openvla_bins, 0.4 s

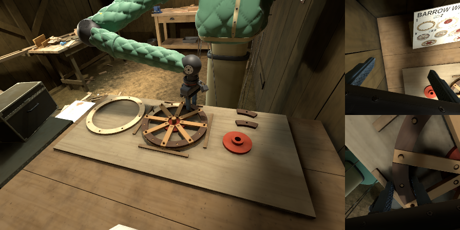R 95 -48 812, 9 76 64, -64 53 -55, 38. L 280 34 78, 3 87 49, -78 -29 55, 110. Camera 531, -9 -76 -64

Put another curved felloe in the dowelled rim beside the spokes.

134 113 113 128 127 127 97 128 128 128 128 128 128 255
